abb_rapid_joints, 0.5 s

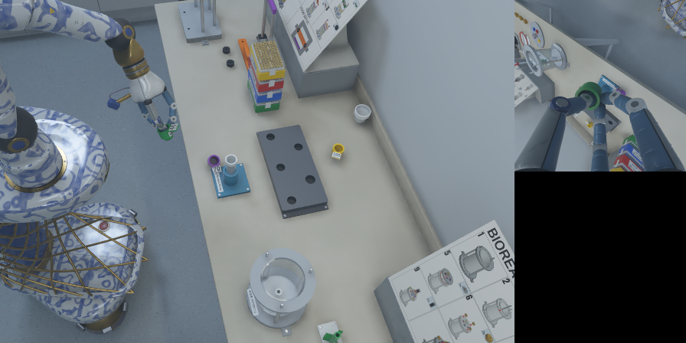R joints -35 -1 2 130 -44 54 -38, 407 80 1036, 40 -40 -82, -10 87 -47, 4, tips 0 -11 146, 8 4 146, -9 4 145. Torso joints 524. Base. Camera 622 -631 2013, 3 52 -85, 100 5 6
MoveAbsJ [-34.5,-0.7,1.6,130.1,-43.8,53.9,-37.9], vmax, fine, tool0;
g_MoveTo 3.5;
Set_thumb [0.0,-11.1,146.0];
Set_index [7.5,4.1,145.7];
Set_middle [-8.6,4.3,145.4];
Set_torso [523.9];
Set_base [0.0,0.0,0.0];

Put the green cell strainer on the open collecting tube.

MoveAbsJ [-34.6,-0.7,1.6,130.1,-43.8,54.0,-37.9], vmax, fine, tool0;
g_MoveTo 0.0;
Set_thumb [0.0,-4.4,142.9];
Set_index [5.5,-0.9,143.7];
Set_middle [-8.0,1.7,144.3];
Set_base [98.3,0.0,0.1];
